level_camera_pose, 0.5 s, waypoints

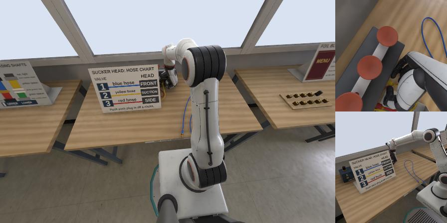R -39 632 689, -62 78 6, 78 62 2, 15, tips 23 40 154, 25 90 156, 9 63 94, -14 59 83, -31 58 75. Base. Camera 1518, 0 83 56, 100 0 0
R490658422438578506578562502015t500500500i500500500m500500500r500500500l500500500 B500500500

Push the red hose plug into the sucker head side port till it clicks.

R496652414t501501500i499502500m499499510r500499509l500499506
